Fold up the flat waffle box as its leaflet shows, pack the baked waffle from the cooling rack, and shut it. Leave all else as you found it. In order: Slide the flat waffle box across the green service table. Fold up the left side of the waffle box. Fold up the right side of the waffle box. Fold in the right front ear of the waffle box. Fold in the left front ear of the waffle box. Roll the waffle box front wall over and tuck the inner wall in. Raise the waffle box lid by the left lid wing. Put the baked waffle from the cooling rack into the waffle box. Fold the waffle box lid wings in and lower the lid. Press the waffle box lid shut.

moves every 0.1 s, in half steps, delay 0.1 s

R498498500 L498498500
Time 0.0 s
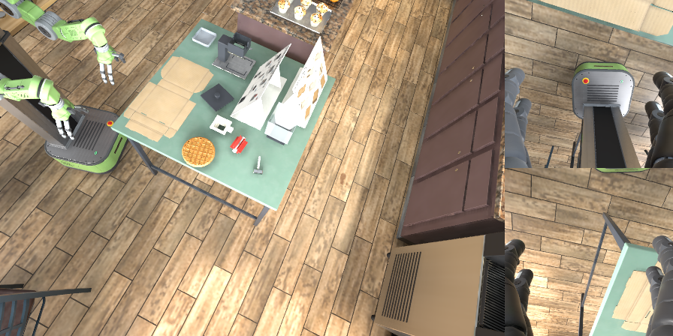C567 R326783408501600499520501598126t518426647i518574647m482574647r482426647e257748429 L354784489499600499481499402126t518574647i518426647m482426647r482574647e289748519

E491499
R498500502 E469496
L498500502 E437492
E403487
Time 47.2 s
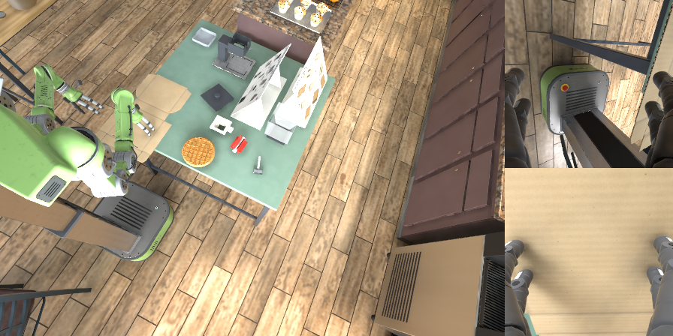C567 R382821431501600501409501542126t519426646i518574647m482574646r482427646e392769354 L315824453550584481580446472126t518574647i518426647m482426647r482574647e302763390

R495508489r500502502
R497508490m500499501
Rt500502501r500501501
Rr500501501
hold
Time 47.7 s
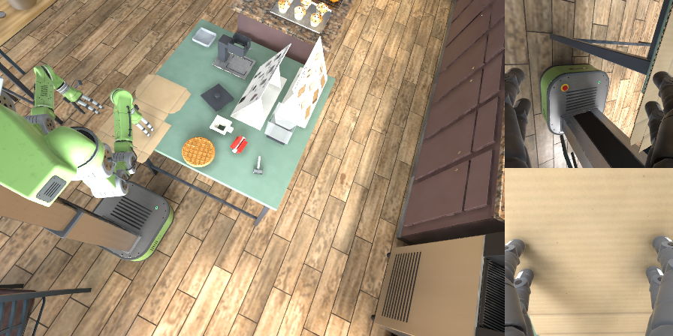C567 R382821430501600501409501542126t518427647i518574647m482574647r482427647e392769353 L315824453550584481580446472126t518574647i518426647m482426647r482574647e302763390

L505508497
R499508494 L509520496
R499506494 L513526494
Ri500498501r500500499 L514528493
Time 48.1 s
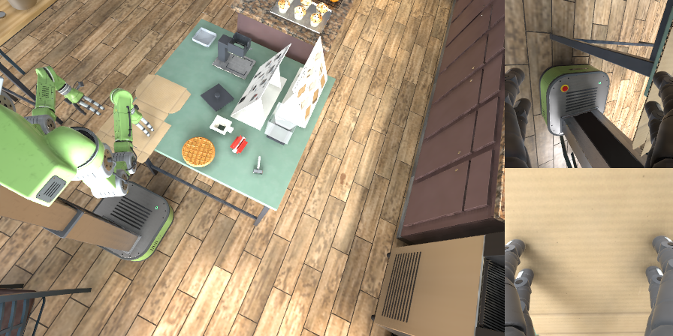C567 R382821430501600501409501542126t518427647i518573647m482573647r482427647e392769353 L317827453550584481580446472126t518574647i518426647m482426647r482574647e302764390

L514528493500500500500
Rm500500499 L515528495
Rt500501500i500498500 L515528495
L515528495
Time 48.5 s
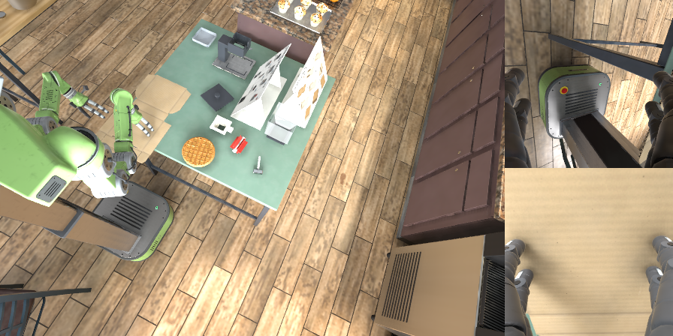C567 R382821430501600501409501542126t518427647i518574647m482574647r482427647e392769353 L320833452550584481579446472126t518574647i518426647m482426647r482574647e303766389

Rr500499500 L514526493
L515522490e505516493
L517516490
R499506494 L520512491
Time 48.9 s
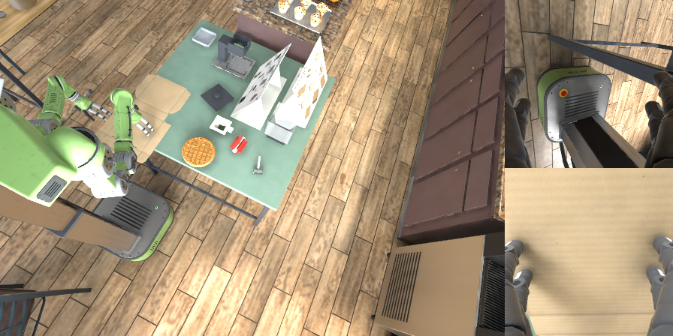C567 R382821430501600501409501542126t518426646i518573646m482574646r482426646e392769353 L323839450550584481579446472126t518574647i518426647m482426647r482574647e304769388

L521506492
Ri500499501m500500501 L522502490
Rt501501501 L515496490
L510490493
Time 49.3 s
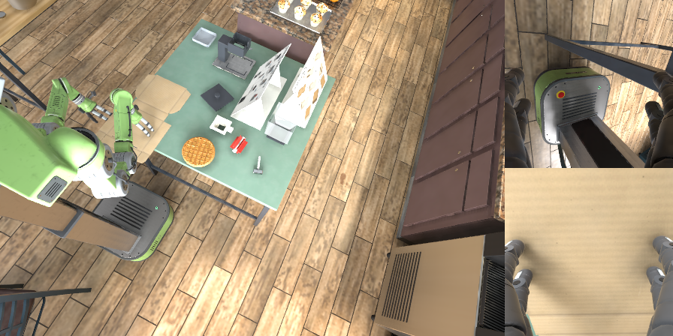C567 R381821430501600501409501542126t518426646i518574647m482574647r482426646e392770353 L327840449550584481580446472126t518574647i518426647m482426647r482574647e305772385

L507486497
L505486497
L505484497
L505482497r500503499
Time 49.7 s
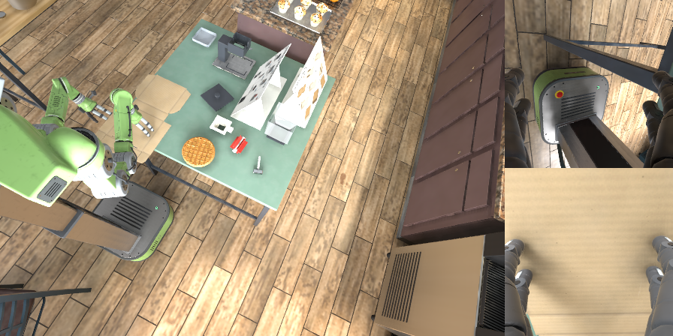C567 R381821430501600501409501542126t519426647i518573647m482574647r482426646e392770353 L328838448550584481580446472126t518573647i518426647m482426647r482571648e305772385

L505484497r500504498
Rm500501499 L504484500t500502499r500505498
Ri500501500 L504484500t500503499r500506497
R500506496i500501500r500500501 L502484499r500508497
